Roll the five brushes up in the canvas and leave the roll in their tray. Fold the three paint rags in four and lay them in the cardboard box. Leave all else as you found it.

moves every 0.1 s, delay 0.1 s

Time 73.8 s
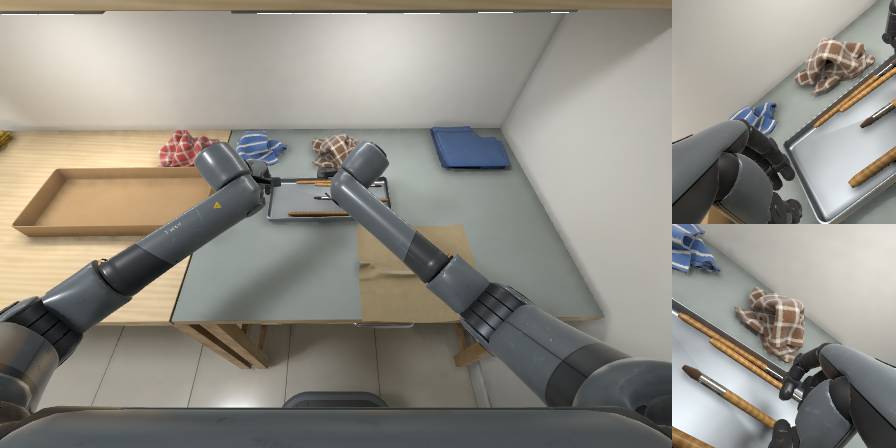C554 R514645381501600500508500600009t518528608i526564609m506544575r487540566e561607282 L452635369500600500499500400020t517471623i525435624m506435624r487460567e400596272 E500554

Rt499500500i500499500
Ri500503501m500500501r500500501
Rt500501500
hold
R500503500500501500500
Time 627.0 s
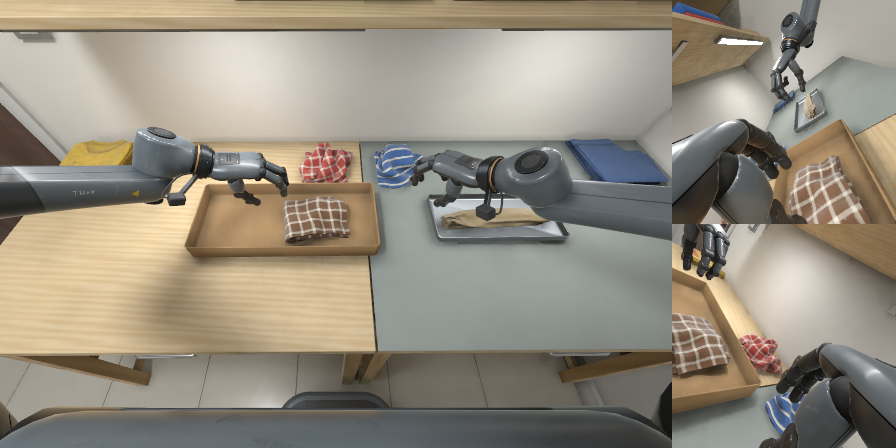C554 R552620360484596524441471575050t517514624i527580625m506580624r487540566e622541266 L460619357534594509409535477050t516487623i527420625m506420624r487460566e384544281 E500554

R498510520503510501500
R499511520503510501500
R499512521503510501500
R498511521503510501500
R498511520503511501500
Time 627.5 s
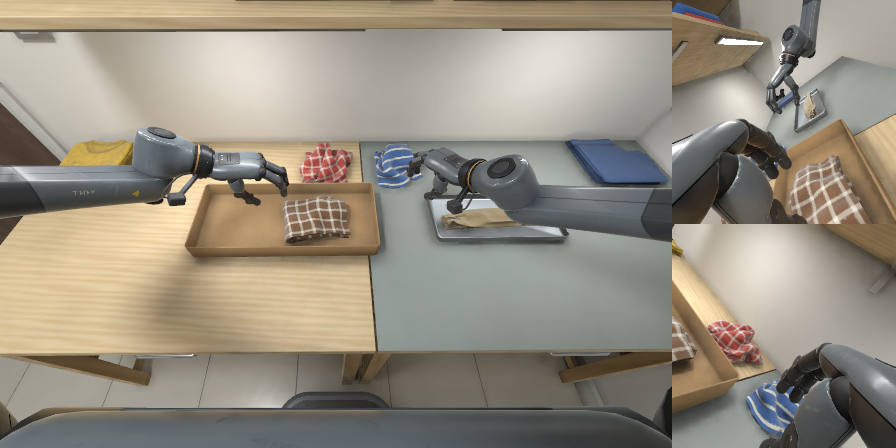C554 R552625371487594532456466583050t517514624i527580625m506580624r487540566e618546276 L460619357534594509409535477050t516487623i527420625m506420624r487460566e385544281 E500554

R498510520503511501500
R497511520503510502500e489511516
R498511520503510502500
R498510520503510501500
R498509518503510501500
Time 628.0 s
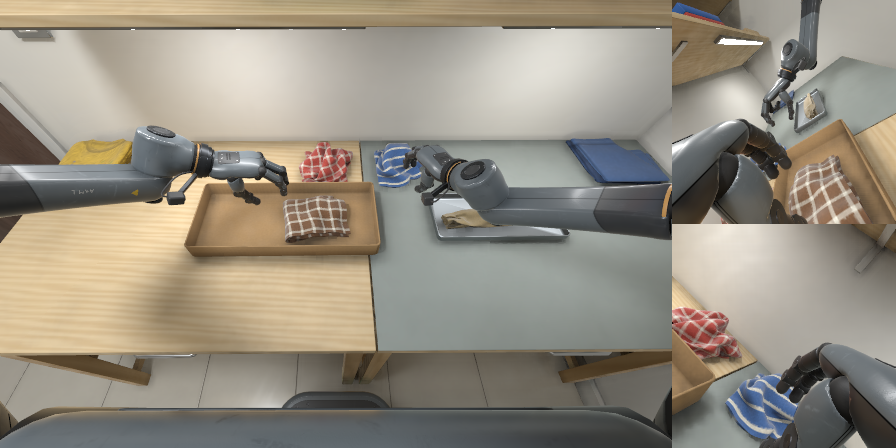C554 R551631382490592538474461588050t517514624i527580625m506580624r487540566e613551284 L461618357534594509409535477050t516487623i527420625m506420624r487460566e384543281 E500554

R499506510502506500500
R500502503
hold
hold
R494503503500505500500t500501500i500499500m500499500
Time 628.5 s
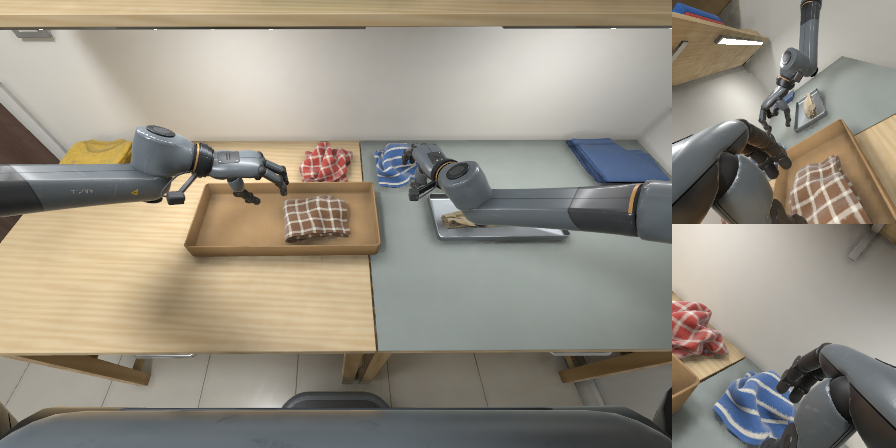C554 R551633387494591541482458589050t517514624i527580625m506580624r487540566e609555288 L460618357534594509409535477050t516487623i527420625m506420624r487460566e384543281 E500554

R489506506500510500500t500502500m500498500
R487507507500512500500t500505500i500498500
R487506507500512500500t500502500i500498500m500498500
R488506506500512500500t500504500i500497500m500498500e481507515
R489507506500512500500t500510499i500495500m500495499r500500497e480507515
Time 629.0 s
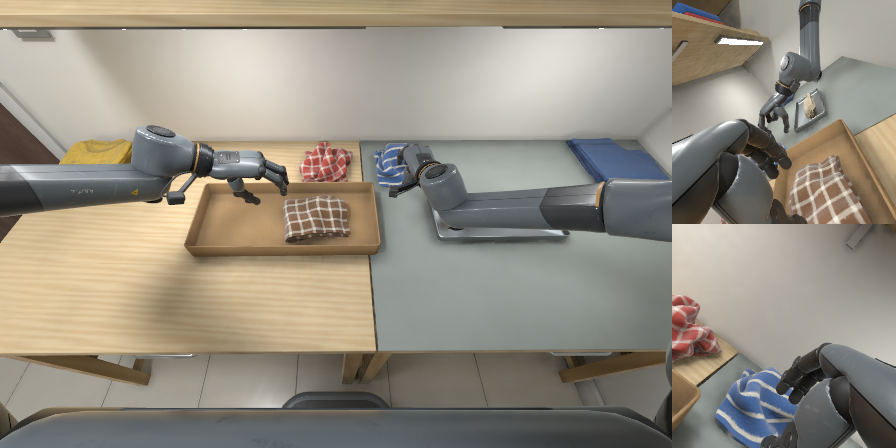C554 R547636390500591542497458591045t517517624i526578625m506578624r487540566e604558293 L461618357534594509409535477050t516487623i527420625m506420624r487460566e385543281 E500554

R489507507500512500500t500502500i500499500m500499500r500500501
R488508507500511499500t500506499i500496499m500496499r500500499
R488506508501511499500t500496500i500501500m500500501r500500502 L500499500
R488508507500511500500
R492509505500507500500r500500501
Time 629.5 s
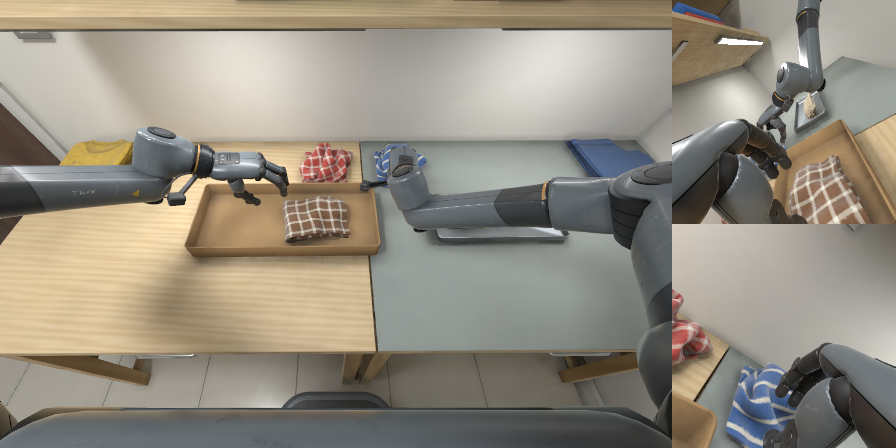C554 R541641393509591541516458589034t517523623i526573624m506574624r487540566e593564300 L461619356534594509409535477050t516487623i527420625m506420624r487460566e385544281 E500554

R497510503
R499511503
R499511503
R498512502
R499512502e493504502
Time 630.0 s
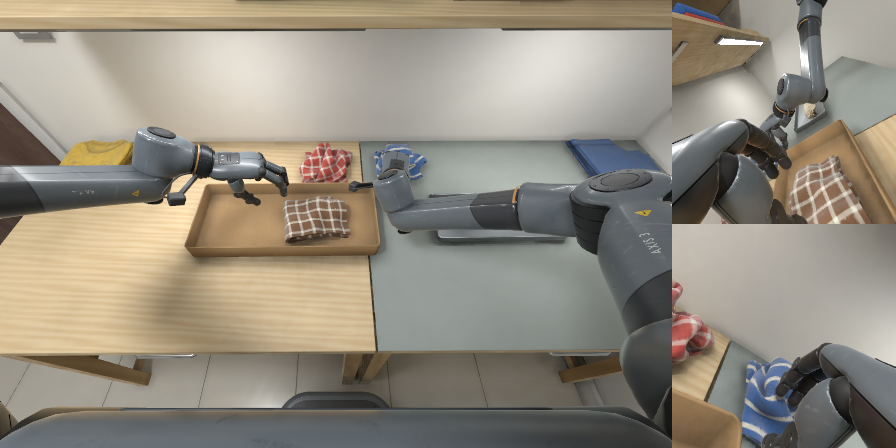C554 R539646396512591540522458588040t517519623i526575625m506575625r487540567e586569302 L460619357534594509409535477050t516487623i527420625m506420624r487460566e384544281 E500554

R499512503
R499510503
R500508501
hold
hold
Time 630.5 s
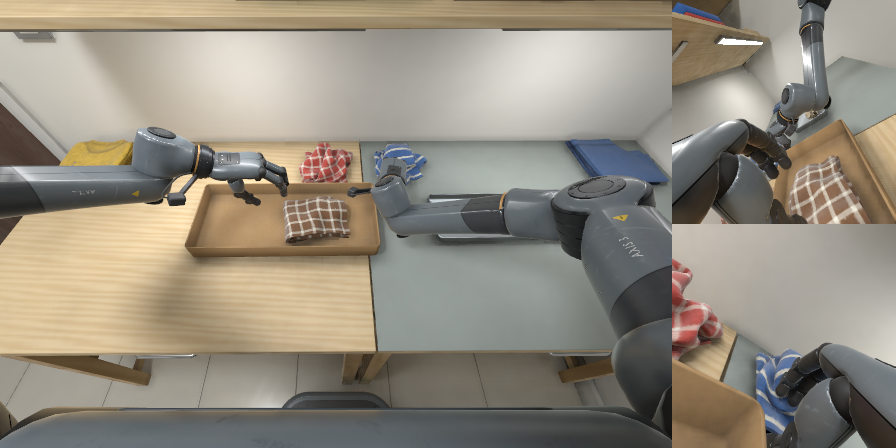C554 R538652397512591540522458588040t517519623i526575625m506575625r487540567e583572303 L461619357534594509409535477050t516487623i527420625m506420624r487460566e385544281 E500554

Rt500499501
R500501500499500500500t500500501m500499499
R501502502494501501500i500499500
R502504504489501503500m500499500
R502505505486500504500i500498500
